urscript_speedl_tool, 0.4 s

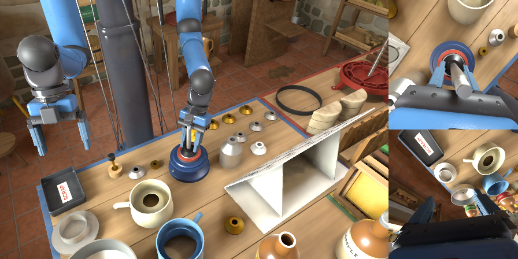R -314 497 457, 7 94 -34, 98 -1 18, 94. L -10 675 630, -17 94 -30, -88 0 48, 39. Base. Camera 776, 0 69 72, 100 -1 0

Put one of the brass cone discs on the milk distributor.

speedl(in_tool([0.000, 0.000, 0.000, 0.00, 0.00, 0.00]), a=5) # right
rq_move(0) # right
speedl(in_tool([-0.021, -0.002, -0.061, 0.00, 0.00, 0.00]), a=5) # left
rq_move(150) # left
set_base([0.000, 0.000, 0.000])
